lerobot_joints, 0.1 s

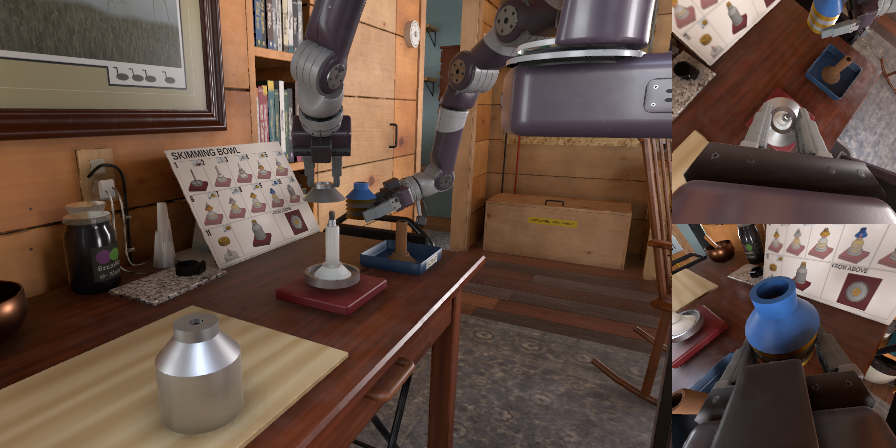R joints 33 84 24 56 -85 -66 17, 546 -264 861, 66 66 -37, 71 -71 0, 79. L joints -2 8 77 71 87 31 42, 458 56 993, 31 -53 -79, -86 -50 -1, 35. Torso joints 835. Base. Camera 12 752 1103, 50 -83 -23, -86 -52 -1
{"right_j1.pos": 33.1, "right_j2.pos": 84.2, "right_j3.pos": 23.9, "right_j4.pos": 56.3, "right_j5.pos": -84.5, "right_j6.pos": -65.7, "right_j7.pos": 16.7, "right_grip.pos": 84, "left_j1.pos": -2.3, "left_j2.pos": 7.8, "left_j3.pos": 76.6, "left_j4.pos": 71.0, "left_j5.pos": 87.3, "left_j6.pos": 31.1, "left_j7.pos": 41.9, "left_grip.pos": 38, "t1.pos": 835.0, "forward.pos": 0.0, "left.pos": 0.0, "turn_left.pos": 0.0}

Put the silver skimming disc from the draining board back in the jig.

{"right_j1.pos": 33.0, "right_j2.pos": 84.2, "right_j3.pos": 23.9, "right_j4.pos": 56.3, "right_j5.pos": -84.4, "right_j6.pos": -65.8, "right_j7.pos": 16.6, "right_grip.pos": 72, "left_j1.pos": -5.3, "left_j2.pos": 9.4, "left_j3.pos": 79.9, "left_j4.pos": 67.6, "left_j5.pos": 92.1, "left_j6.pos": 30.3, "left_j7.pos": 39.4, "left_grip.pos": 27, "t1.pos": 835.1, "forward.pos": 0.1, "left.pos": -0.1, "turn_left.pos": 0.0}
